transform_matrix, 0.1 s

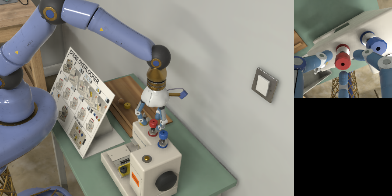R 357 -426 267, 0 0 -100, -95 -31 0, 42, tips 0 -29 146, 26 14 147, -24 15 147. Base. Camera -288 -1024 1037, 57 56 -61, 72 -69 4
matrix: 0.315 -0.949 -0.001 0.357 -0.949 -0.315 0.002 -0.426 -0.002 0.001 -1.000 0.267; gripper: 0.042; thumb: 0.000 -0.029 0.146; index: 0.026 0.014 0.147; middle: -0.024 0.015 0.147
base: 0.000 0.000 0.000

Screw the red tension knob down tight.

matrix: 0.312 -0.950 -0.001 0.357 -0.950 -0.312 0.002 -0.427 -0.003 0.000 -1.000 0.267; gripper: 0.032; thumb: 0.000 -0.026 0.146; index: 0.022 0.013 0.146; middle: -0.021 0.012 0.146
